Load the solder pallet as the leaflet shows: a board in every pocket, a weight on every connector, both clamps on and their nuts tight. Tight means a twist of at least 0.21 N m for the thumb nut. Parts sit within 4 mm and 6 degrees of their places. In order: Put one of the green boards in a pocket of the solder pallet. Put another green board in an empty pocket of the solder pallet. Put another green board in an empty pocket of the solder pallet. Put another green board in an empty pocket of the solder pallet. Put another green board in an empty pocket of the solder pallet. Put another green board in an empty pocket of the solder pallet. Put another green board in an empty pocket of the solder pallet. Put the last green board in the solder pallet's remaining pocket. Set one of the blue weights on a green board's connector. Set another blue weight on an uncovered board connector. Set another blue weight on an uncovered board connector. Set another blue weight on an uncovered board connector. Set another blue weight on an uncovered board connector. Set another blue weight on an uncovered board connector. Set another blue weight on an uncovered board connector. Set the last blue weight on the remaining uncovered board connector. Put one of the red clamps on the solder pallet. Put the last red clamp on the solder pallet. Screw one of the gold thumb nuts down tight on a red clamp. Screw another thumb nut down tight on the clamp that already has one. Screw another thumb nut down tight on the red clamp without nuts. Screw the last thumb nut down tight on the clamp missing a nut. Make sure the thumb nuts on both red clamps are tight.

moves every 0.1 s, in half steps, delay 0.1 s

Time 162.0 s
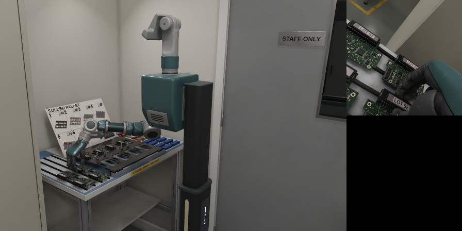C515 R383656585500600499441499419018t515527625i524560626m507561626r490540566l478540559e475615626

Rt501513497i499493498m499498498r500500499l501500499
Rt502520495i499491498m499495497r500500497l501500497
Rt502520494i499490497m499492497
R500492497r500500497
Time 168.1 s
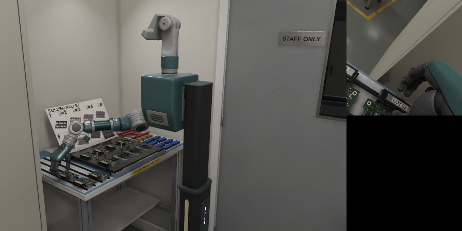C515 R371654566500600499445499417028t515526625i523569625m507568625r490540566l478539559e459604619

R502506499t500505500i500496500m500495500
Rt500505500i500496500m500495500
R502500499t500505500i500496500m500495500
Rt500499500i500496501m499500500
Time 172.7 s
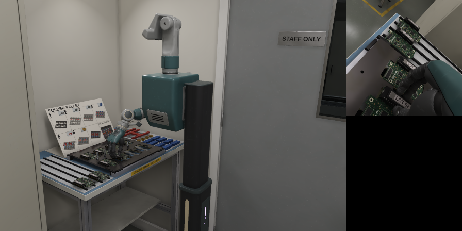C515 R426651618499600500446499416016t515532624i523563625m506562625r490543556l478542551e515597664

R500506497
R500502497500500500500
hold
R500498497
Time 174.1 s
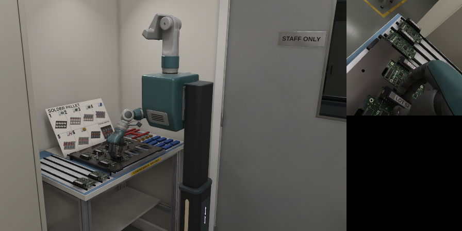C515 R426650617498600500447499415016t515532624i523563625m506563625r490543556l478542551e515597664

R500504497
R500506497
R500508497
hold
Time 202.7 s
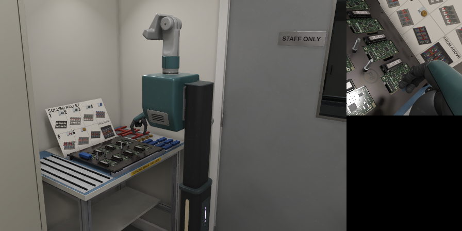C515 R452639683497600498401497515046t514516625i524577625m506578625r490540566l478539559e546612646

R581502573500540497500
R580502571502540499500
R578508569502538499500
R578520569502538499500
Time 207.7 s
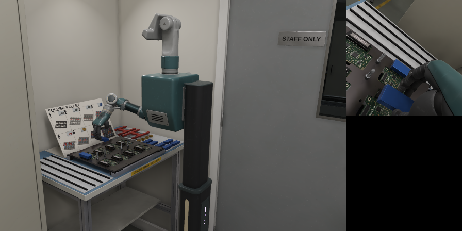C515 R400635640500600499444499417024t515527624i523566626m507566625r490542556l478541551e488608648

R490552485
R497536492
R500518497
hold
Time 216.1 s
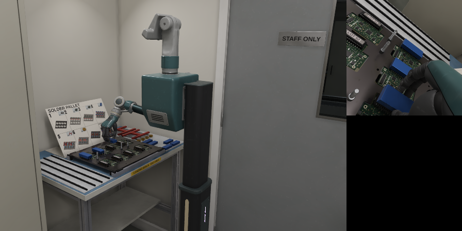C515 R409643657500600499443499418024t515526624i524565625m507565626r490542556l478541551e498607653

R500518497
R502504499501500502500
R500498497
hold
hold
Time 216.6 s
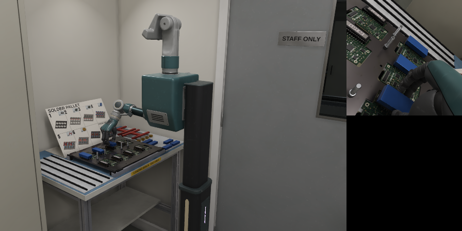C515 R409647656499600499443499418024t515526624i524565625m507565626r490542556l478541551e496608651

R501504494
R501510494501500502500
R501512494
R502510496
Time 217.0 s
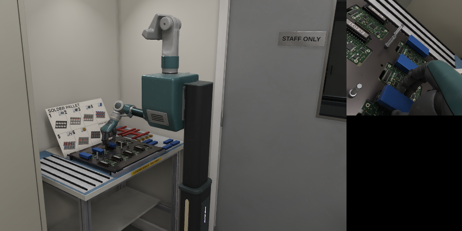C515 R408648656498600500443499418024t515526624i524565625m507565626r490542556l478541551e497609651

R500508497
R500506497
hold
hold
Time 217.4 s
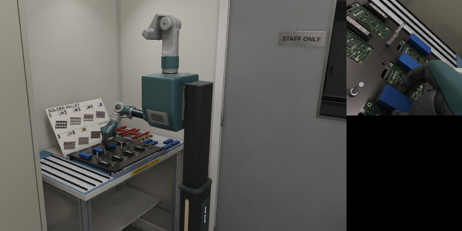C515 R408650656498600500443499418024t515526624i524565625m507565626r490542556l478541551e497609650

hold
R500500497t501509498i499496499m500495498
Rt501500500i500499500m500499500
Rt500499500i500501500m500501500
Rt500499500i500502500m500502500
R500498497t500499500i500502500m500503500
R500494497t500498500i500503500m500503500
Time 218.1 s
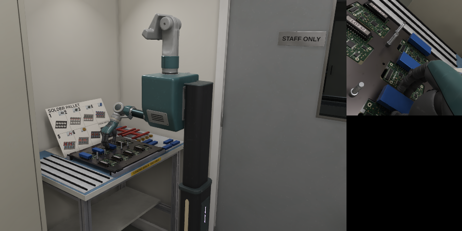C515 R408650656498600500443499418029t515523625i524567626m507567626r490542556l478541551e497609650

R500486497t500492500i500509500m500509500r500500503l500500502
R504476499t500492500i500509500m500509500r500499504l500499503
R513462505500504500500t500495500i500507500r500497504l501498506
R528454512500510500500t500499500r500499505
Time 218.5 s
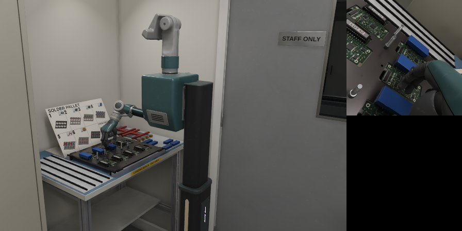C515 R409647656498600500443499418045t515516625i524576626m507576626r490542559l478541553e497609651

R552466525500522500500r500499505l500500503
R575482537500536500500l500500502
R590496547498548501500l500500502
R593506549498554501500r500500502
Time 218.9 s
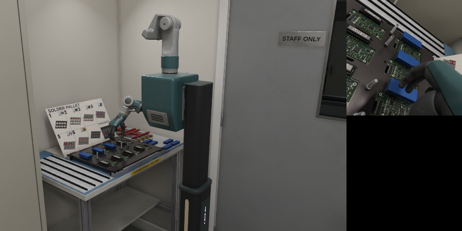C515 R422641663498600500427498431046t515516625i524577626m507577626r490540565l479540558e510609654

R593512549499554498500
R593512549499554498500
R595512551500554500500e603496476
R595512551500554500500e596496469
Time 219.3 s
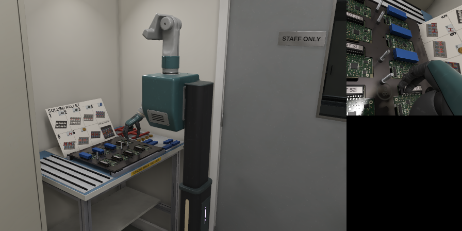C515 R442643675498600499406497466046t515516625i524577626m507577626r490540566l479540559e535610652

R595514551500554500500
R595512551499554498500
R593512549500554497500
R593512549500554497500
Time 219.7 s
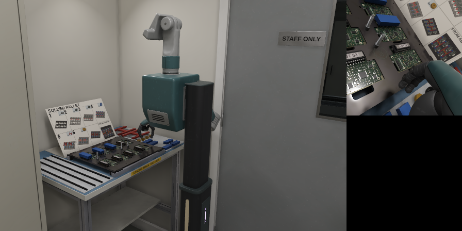C515 R463647687497600498400497507046t515516625i524577626m507577626r490540566l479540559e555608645

R593514549502554499500
R595514551502554499500e536510450
R591516549499546498500
R582518543499536498500
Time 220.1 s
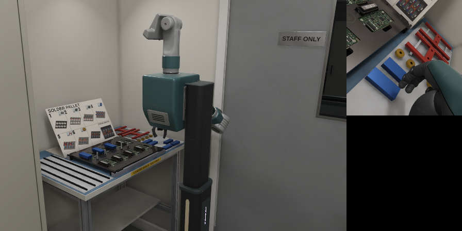C515 R484650698497600499411498546046t515516625i524577626m507577626r490540566l479540559e566608635

R558520530502520499500
R533518516502508499500
R513510505
hold
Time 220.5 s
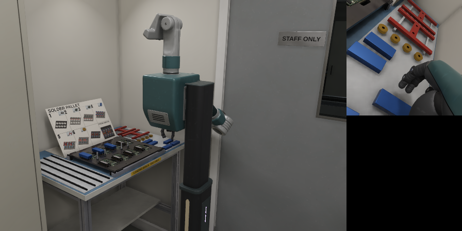C515 R495654705497600499418498557046t515516625i524577626m507577626r490540566l479540559e570609630

hold
hold
hold
R499516498t500506500i500495500m500494500
R499530498
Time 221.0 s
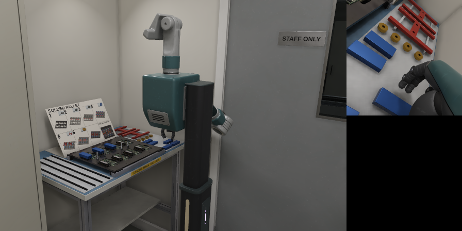C515 R495654705498600499418499557046t515516625i524577626m507577626r490540566l479540559e570609630

R500528497t500506500i500494500m500494500
R499516498t500505500i500494500m500494500
Rt500505500i500494500m500494500
Rt500505500i500494500m500494500
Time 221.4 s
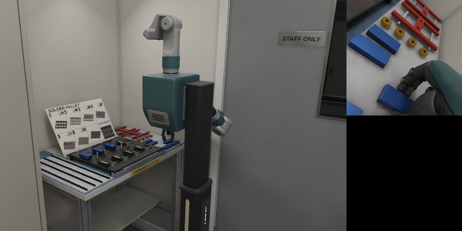C515 R495660705498600499418499557030t515524625i524569626m507569626r490540566l479540559e569611629

R500498497t500505500i500494500
Rt500503499i500498499m499498499
Rt500509498i499496499m499495498r500500499
Rt501516496i499494498m499492497r500500497l500500497
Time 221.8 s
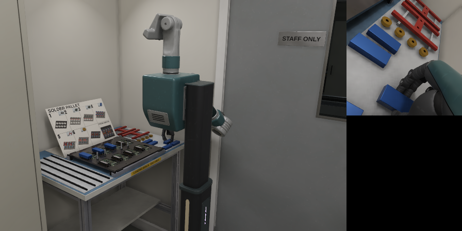C515 R495660705498600499418499557026t515524625i524566626m506566626r490540566l479540559e568611629

Rt501520494i499492497m500491496
R499496498r500500497l501500497
R499488498i499491497m500490496r500500497l501501498
R497478495r500500497l501501498
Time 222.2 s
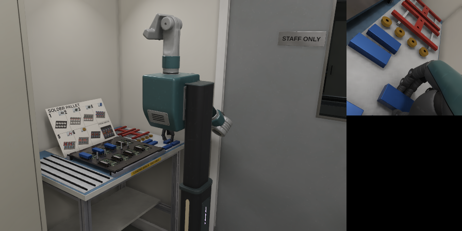C515 R495660705498600499418499557024t515527624i524566625m507566626r490540563l479540556e568611629

R483470490500496500500r500500497l500500498
R463468482500486500500r500500497l500500498
R434470473500466500500
R414478465500448500500t502518495r499501498l500501498
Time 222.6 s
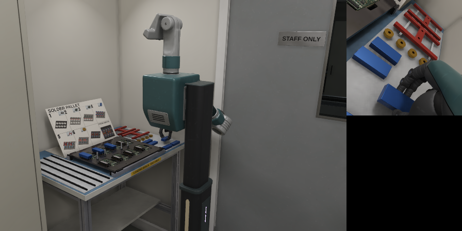C515 R489654702498600499414499551024t515526624i524566625m507566626r491540559l479540553e568609631

R402484462500436500500
R397486458500430500500e437492564
R397486458500428500500r500501499l500501499e421500561
R396486456498428501500e407502556
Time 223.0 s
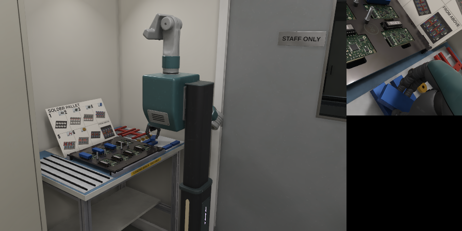C515 R468650694499600499400499505024t515526624i524566625m507566626r490541558l478541552e559606644

R396486456500428503500e394504548
R396486456500428503500r500501499
R397488455500428500500
R398486457500428500500
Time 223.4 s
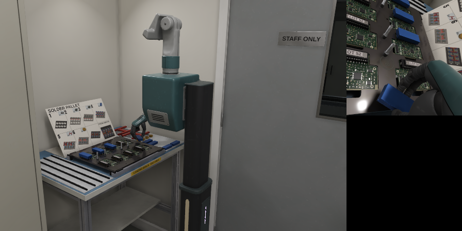C515 R445647685499600499412498452024t516526624i524566625m507566626r490542556l478542551e537607655

R402488459501436502500
R410492463501448502500
R435500470500468500500
R462506481500486500500
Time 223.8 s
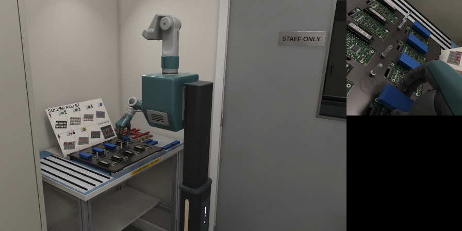C515 R424646677499600499441499419024t516526624i524566625m507566626r490542556l478542551e509604658

R486506490
hold
hold
hold
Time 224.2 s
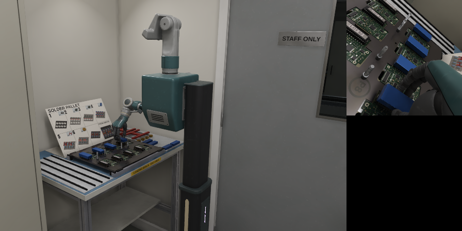C515 R421647675499600499444499417024t516526624i524566625m507566626r490542556l478542551e503604657

R501504494501500502500
R501512494502500503500
R502514496
R502510499
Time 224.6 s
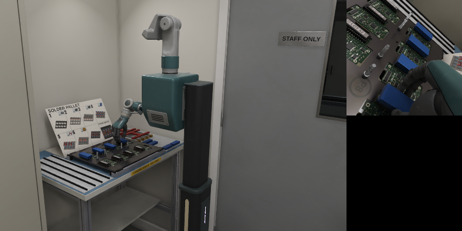C515 R421649675498600500444499417024t516526624i524566625m507566626r490542556l478542551e504604657

R500506497
R500504497
hold
hold
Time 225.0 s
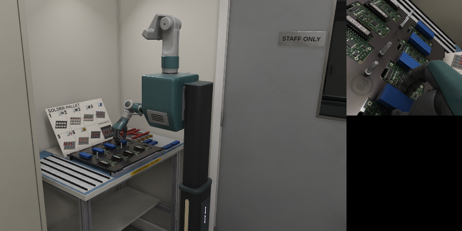C515 R421650675498600500444499417024t516526624i524566625m507566626r490542556l478542551e504605657

hold
Rt501509498i499495499m500495498
R500500497t499500500i500499500m500499500
Rt500499500i500501500m500501500
Rt500499500i500502500m500502500
R502496496t500499500i500503500m500503500
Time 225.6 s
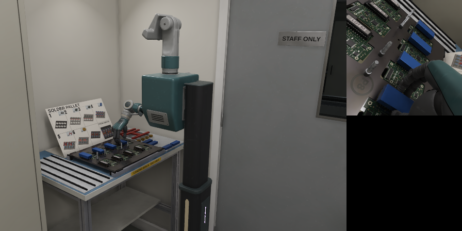C515 R421651675498600500444499417027t515524625i524566625m507566626r490542556l478542551e504605657

R502494496t500498500i500503500m500503500
R500486497t500493500i500508500m500509500r500500503l500498502
R503478498t500493500i500508500r500499504l500499503
R518468497500506500500r500497505l501498505
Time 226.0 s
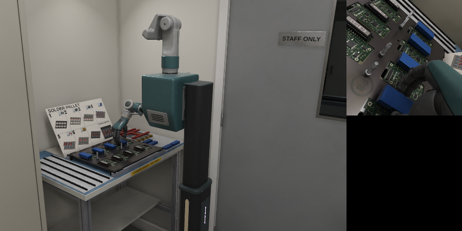C515 R421649675498600500444499417035t515522625i524571625m507571626r490542557l478542551e504605657

R538464498500514500500r500499506l500499503
R566474500498534501500
R587490502498554501500r500501503l500500502
R602502502499566498500m499500499r500500502
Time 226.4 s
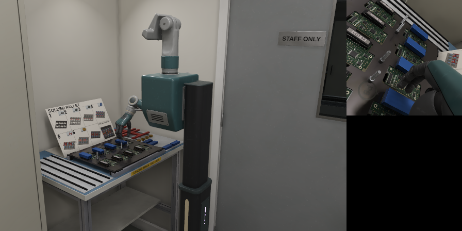C515 R429643676497600500434498425045t515517625i524577625m507577626r490540564l478540556e515606658

R603506500499570498500
R603508500497570500500l500500502e640498455
R602508502498570501500e629494443
R602510502499570498500e616494432
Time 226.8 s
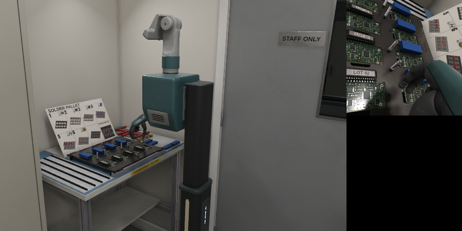C515 R451644677498600499405497468046t515516625i524577625m506577625r490540566l478540558e547607651

R603510500499570498500l501499501e601498421
R603512500499570498500e586506407
R604514502499570498500e567514397
R600520503500562497500
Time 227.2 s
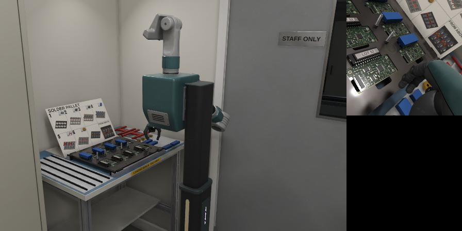C515 R474647678497600499402497520046t515516625i524577625m506577625r490540566l479539560e569607634

R589528501500552497500
R560532499499532498500
R530530498499514498500
R509518499
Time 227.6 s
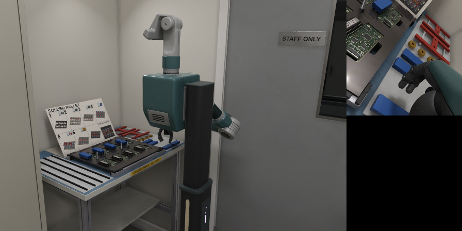C515 R492652679497600499417498555046t515516625i524577625m506577625r490540566l479539560e577610615

hold
R499502498
hold
R499502498t500503499i499497500m500498500
R498516497499502498500t500505499i499495500m500496500
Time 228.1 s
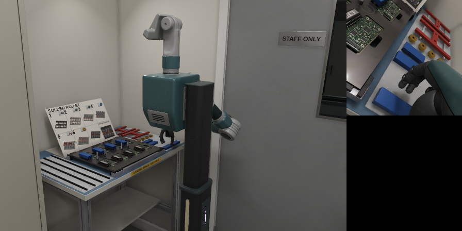C515 R494654679498600499417499556046t515516625i524577625m506577625r490540566l479539560e578610613

R498530497t500505500
R498526497i500496500m500496500
R499516498t500503500i500496500m500496500
R499508498t499504500i500496500m500496500
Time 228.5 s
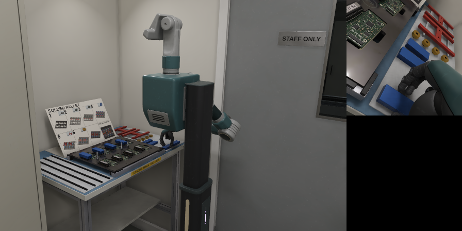C515 R494659679498600498418500557036t516521624i523572625m506573625r490540566l479539560e576611612

Ri500496500m500496500
Rt500503500i500496500m500496500
Rt500504500i500496500m500496500
Rt500499500i500501500m500496500
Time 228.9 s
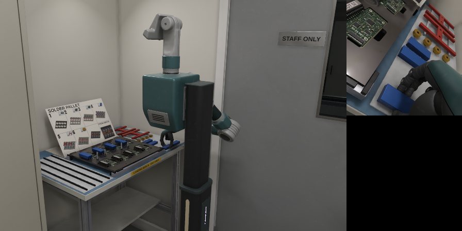C515 R493660679498600498418499557028t515525624i523567625m506568625r490540566l479539560e576612612

Rt501506499i500498499m500499499l500500499
Rt501512497i499495498m500496498r500500497l500500498
R499498498t502518495i499492498m500494497l501500497
R499490498r500500497
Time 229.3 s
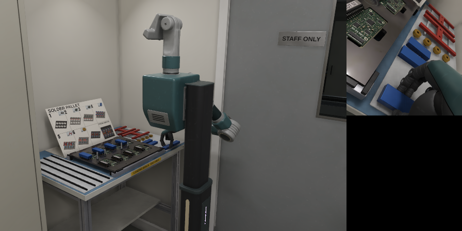C515 R494660679498600498418499557025t515526624i523566625m506567625r490540564l479539558e576612612

R498480497t501516496i499491498m500493498r500500497l501501497
R494466492r500500497
R485452486r500500497l500500498
R467454467r500500497l500500498
